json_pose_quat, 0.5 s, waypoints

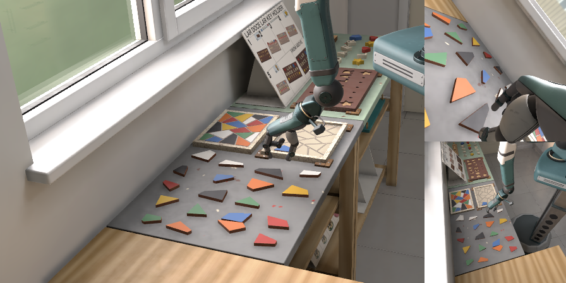R 351 338 64, 15 2 -99, 57 82 11, 21, tips 15 21 124, 15 72 125, 6 43 74. Base. Camera -1030 974 866, 85 -28 -44, -34 -94 -8
{"arm": {"position": [0.351, 0.338, 0.064], "rotation": [0.068, 0.300, 0.951, 0.034], "gripper": 0.021, "thumb": [0.015, 0.021, 0.124], "index": [0.015, 0.072, 0.125], "middle": [0.006, 0.043, 0.074]}, "base": [0.000, 0.000, 0.000]}

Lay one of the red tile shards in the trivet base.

{"arm": {"position": [0.242, 0.408, 0.063], "rotation": [0.179, 0.024, 0.982, 0.058]}}
